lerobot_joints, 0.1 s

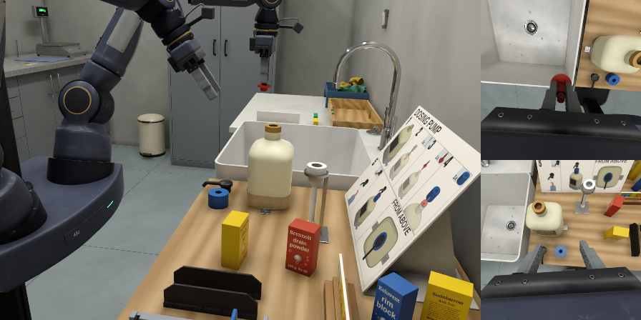R joints -69 35 -11 87 -35 57 66, 404 158 298, 55 9 -83, 14 -99 -2, 66. L joints 7 24 -15 61 -13 89 -21, 489 434 293, 0 0 -100, 0 -100 0, 14. Torso joints 505. Base. Camera 618 -718 454, -15 93 -34, 98 17 3
{"right_j1.pos": -68.9, "right_j2.pos": 34.7, "right_j3.pos": -11.1, "right_j4.pos": 87.2, "right_j5.pos": -35.4, "right_j6.pos": 56.8, "right_j7.pos": 65.9, "right_grip.pos": 60, "left_j1.pos": 6.7, "left_j2.pos": 23.7, "left_j3.pos": -14.7, "left_j4.pos": 60.8, "left_j5.pos": -13.3, "left_j6.pos": 89.0, "left_j7.pos": -20.5, "left_grip.pos": 13, "t1.pos": 505.3, "forward.pos": 0.0, "left.pos": 0.0, "turn_left.pos": 0.0}

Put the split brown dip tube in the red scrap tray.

{"right_j1.pos": -72.3, "right_j2.pos": 40.0, "right_j3.pos": -15.1, "right_j4.pos": 87.4, "right_j5.pos": -43.9, "right_j6.pos": 48.3, "right_j7.pos": 73.0, "right_grip.pos": 60, "left_j1.pos": 6.7, "left_j2.pos": 23.7, "left_j3.pos": -14.7, "left_j4.pos": 60.8, "left_j5.pos": -13.2, "left_j6.pos": 89.0, "left_j7.pos": -20.5, "left_grip.pos": 0, "t1.pos": 505.3, "forward.pos": 0.1, "left.pos": 0.1, "turn_left.pos": 0.0}
